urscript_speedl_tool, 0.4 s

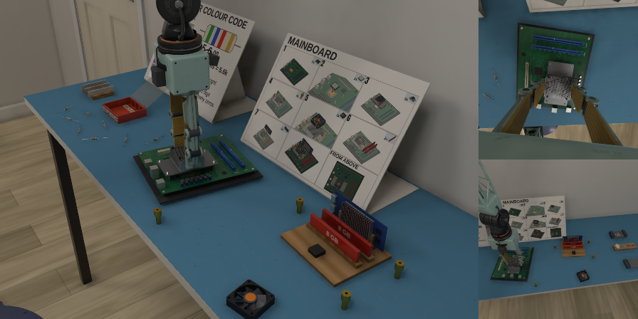R -121 560 983, 0 100 0, 43 0 -90, 67. Camera 632, 0 51 86, 100 0 0

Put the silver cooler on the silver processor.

speedl(in_tool([0.001, -0.002, 0.014, 0.00, 0.00, 0.00]), a=5)
rq_move(172)
